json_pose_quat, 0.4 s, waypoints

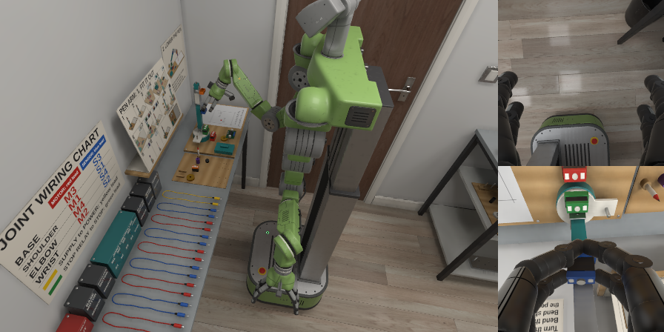R 536 -347 206, 47 4 -88, 1 100 5, 0, tips 18 -2 146, 18 7 146, -18 20 146, -18 -21 146. L 88 490 22, 3 34 -94, 100 -9 0, 126, tips 18 74 147, 18 -74 147, -18 -74 147, -18 74 147. Base. Camera 157 902 1082, 8 -70 -71, -99 -16 4
{"right": {"position": [0.536, -0.347, 0.206], "rotation": [0.244, 0.010, 0.970, 0.025], "gripper": 0.000, "thumb": [0.018, -0.002, 0.146], "index": [0.018, 0.007, 0.146], "middle": [-0.018, 0.020, 0.146], "ring": [-0.018, -0.021, 0.146]}, "left": {"position": [0.088, 0.490, 0.022], "rotation": [0.120, -0.727, -0.664, -0.128], "gripper": 0.126, "thumb": [0.018, 0.074, 0.147], "index": [0.018, -0.074, 0.147], "middle": [-0.018, -0.074, 0.147], "ring": [-0.018, 0.074, 0.147]}, "base": [0.000, 0.000, 0.000]}

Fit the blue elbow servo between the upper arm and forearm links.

{"right": {"position": [0.539, -0.346, 0.201], "rotation": [0.189, 0.004, 0.982, -0.003], "thumb": [0.018, 0.020, 0.132], "index": [0.018, -0.025, 0.125], "middle": [-0.018, -0.013, 0.130], "ring": [-0.018, 0.013, 0.130]}}
